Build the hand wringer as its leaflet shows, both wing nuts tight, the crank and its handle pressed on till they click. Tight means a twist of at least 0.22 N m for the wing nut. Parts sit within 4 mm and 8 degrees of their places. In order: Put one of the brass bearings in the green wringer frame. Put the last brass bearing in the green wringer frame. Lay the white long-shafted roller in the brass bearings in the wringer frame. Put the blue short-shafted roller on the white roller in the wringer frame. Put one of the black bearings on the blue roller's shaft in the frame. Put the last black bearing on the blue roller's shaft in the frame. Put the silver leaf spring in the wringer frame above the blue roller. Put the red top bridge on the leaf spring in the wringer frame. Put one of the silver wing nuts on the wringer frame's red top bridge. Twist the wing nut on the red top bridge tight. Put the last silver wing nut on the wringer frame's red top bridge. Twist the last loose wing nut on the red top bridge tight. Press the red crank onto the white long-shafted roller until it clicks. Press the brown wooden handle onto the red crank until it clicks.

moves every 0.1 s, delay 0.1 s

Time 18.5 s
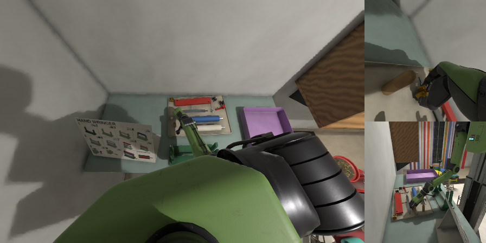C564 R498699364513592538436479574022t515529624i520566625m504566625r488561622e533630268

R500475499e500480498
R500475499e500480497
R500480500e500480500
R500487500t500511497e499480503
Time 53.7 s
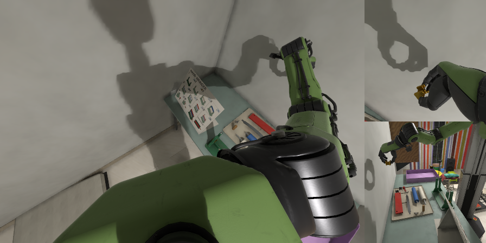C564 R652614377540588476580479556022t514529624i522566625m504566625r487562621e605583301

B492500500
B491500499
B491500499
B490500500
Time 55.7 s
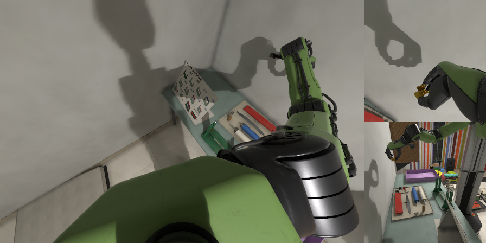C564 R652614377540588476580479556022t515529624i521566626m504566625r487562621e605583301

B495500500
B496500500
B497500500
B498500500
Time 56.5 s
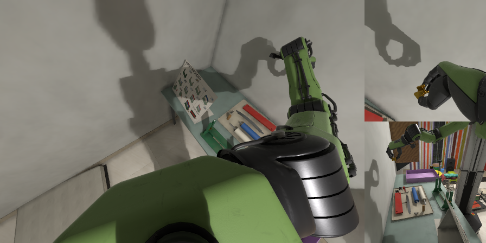C564 R652614377540588476580479556022t515529624i521566626m504566625r487562621e605583301

hold
hold
hold
hold
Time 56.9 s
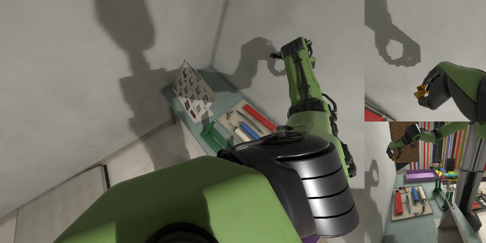C564 R652614377540588476580479556022t515529624i521566626m504566625r487562621e605583301

hold
hold
hold
hold
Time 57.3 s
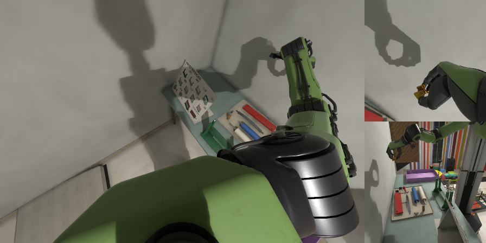C564 R652614377540588476580479556022t515529624i521566626m504566625r487562621e605583301

hold
hold
hold
hold
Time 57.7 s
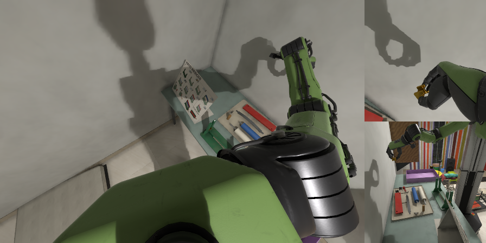C564 R652614377540588476580479556022t515529624i521566626m504566625r487562621e605583301

hold
hold
hold
hold
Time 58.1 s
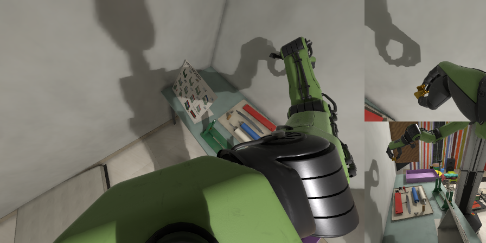C564 R652614377540588476580479556022t515529624i521566626m504566625r487562621e605583301

R493510501497490495500
R487520501494480491500
R481523500493476491500
R476521499493475492500
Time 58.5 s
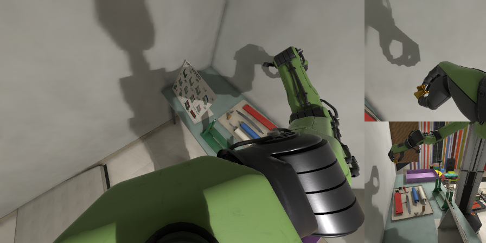C564 R649619377552583480565476572022t515529624i521566626m504566625r487562621e606586296

R470521496493475493500
R467521494493475493500
R465520491492475494500
R463519487492476495500
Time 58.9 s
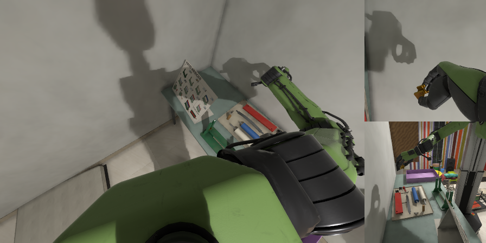C564 R636628376567574494530480593022t515529624i521566626m504566625r487562621e612587285

R461518484491476496500t499511497
R459518480491475496500
R459518476490476497500
R459518473489476497500
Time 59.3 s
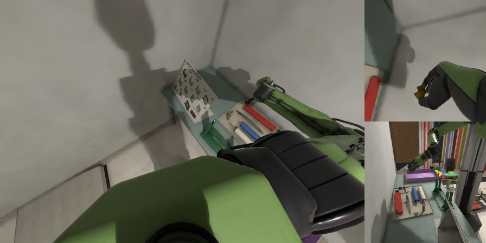C564 R619635368571569511492493599022t514529624i521566626m504566625r487562621e618581276

R459517470489476498500
R460517467488477498500
R461516464488478499500
R463514462488479500500
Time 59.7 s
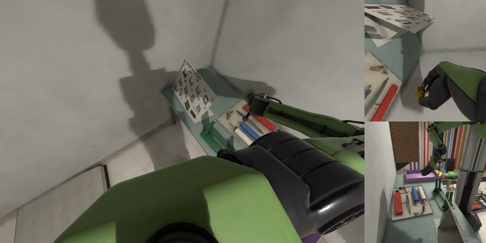C564 R601642355568569524457511590022t514529624i521566626m504566625r487562621e622573272

R465513460487480501500
R466513460488482502500
R467512460489485504500
R469511459489487506500
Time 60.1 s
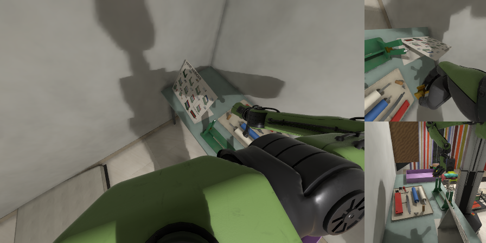C564 R585649338558575530433524570022t514529624i521566626m504566625r487562621e624564273

R471510459490490508500t501511497i499493498
R472509461492494510500
R475508465494498510500
R481506471495501510500
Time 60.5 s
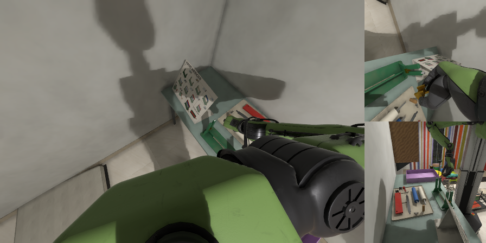C564 R572653320545586526421523557022t514529624i521566625m504566625r487562621e625563270

R489503483497501506500
hold
hold
R500500501
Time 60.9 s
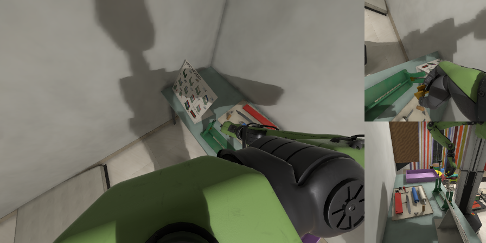C564 R568655314539589523420520557022t514529624i520566625m504566625r487562621e625566264

B500500499
B500500490
B500500474
B500500457
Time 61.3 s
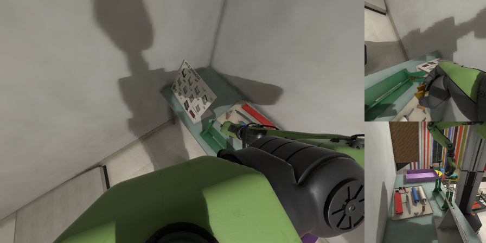C564 R568655314539589523421520557022t514529624i520566625m504566625r487562621e625566265

B500500445
B500500438
R500500499 B500500437
B500500444
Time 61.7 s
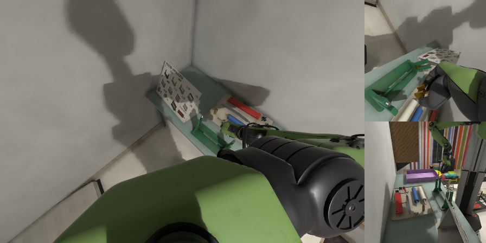C564 R568655314539589523420520557022t514529624i520566625m504566625r487562621e624566267

B500500456
B500500472
R499499501 B500500489
hold
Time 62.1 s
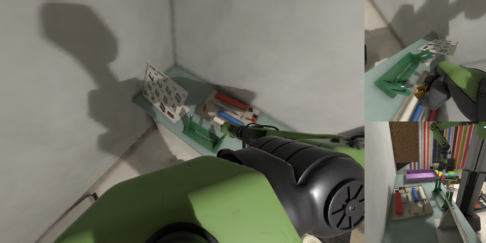C564 R568655314539589523420520557022t514529624i520566625m504566625r487562621e625566265

hold
hold
Rt502511497i500494498
hold
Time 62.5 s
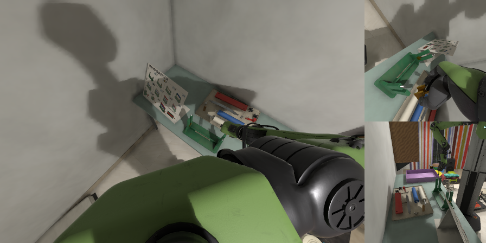C564 R568655314539589523421520557022t514529624i520566625m504566625r487562621e625566264

hold
R500501500500499500500
R500510500499491503500
R501519499499485507500
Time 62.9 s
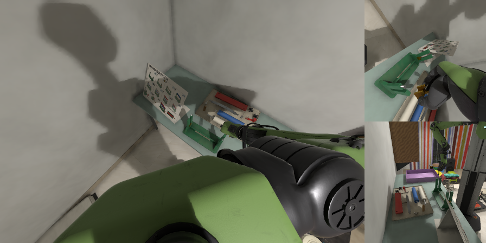C564 R568656314538590524419519555022t515529624i521566625m504566625r487562621e625566264

R503522499500487511500
R503522499503492514500
R503522499506498517500
R502520498508503518500
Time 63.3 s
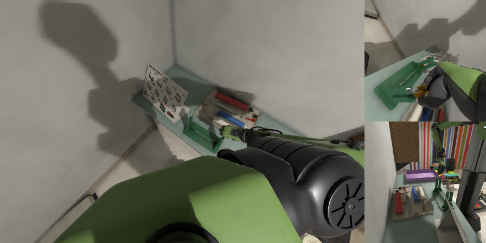C564 R568665314517594531409503541022t515529624i521566625m504566625r487562621e625567260

R500512498505503511500
R499503499502501504500
hold
hold
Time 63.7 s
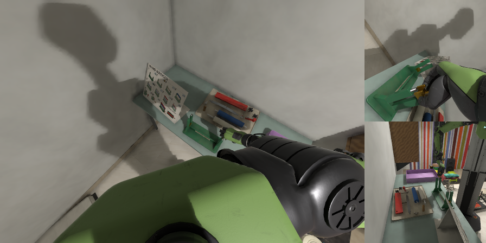C564 R568670314504593536411487543022t515529624i521566625m504566625r487562621e622576249

hold
R500501501502501498500
R499503502504502496500
R498504502505502496500
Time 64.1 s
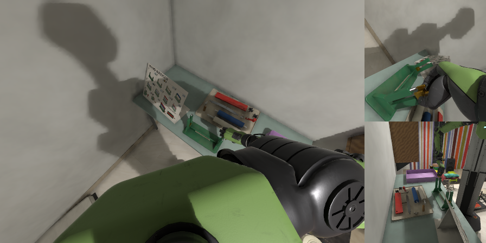C564 R568670315507592538411488544022t515529624i521566625m504566625r487562621e622577248

R499505501504501498500
R500505500503501500500
R500505499502502501500
R499505499502502501500t500511497
